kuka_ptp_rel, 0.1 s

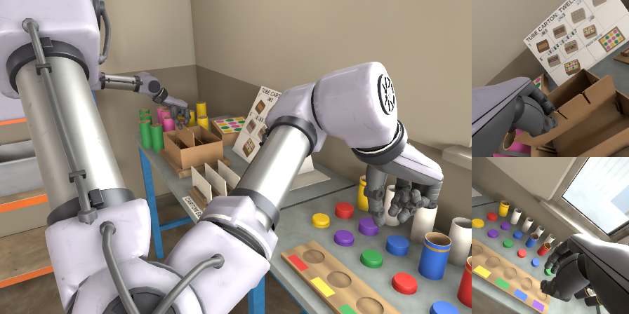R joints -6 49 132 34 -79 32, 438 -381 1073, 1 1 -100, 100 -1 1, 21, tips 15 29 124, 22 65 125, 5 65 125, -11 40 66, -27 37 60. L joints -11 59 86 61 -35 -4, 445 619 928, 8 2 -100, -100 -2 -8, 0, tips 14 -40 124, 21 -53 126, 5 -54 125, -12 -43 56, -28 -40 51. Torso joints 558. Base. Camera 36 -685 1374, 40 82 -40, 89 -46 -4

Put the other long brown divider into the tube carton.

R: PTP_REL {A1 -0.03, A2 0.06, A3 0.01, A4 0.02, A5 0.04, A6 0.04}
R: GRIP(20.7)
L: PTP_REL {A1 1.16, A2 -1.71, A3 -1.57, A4 -0.17, A5 -0.21, A6 -2.02}
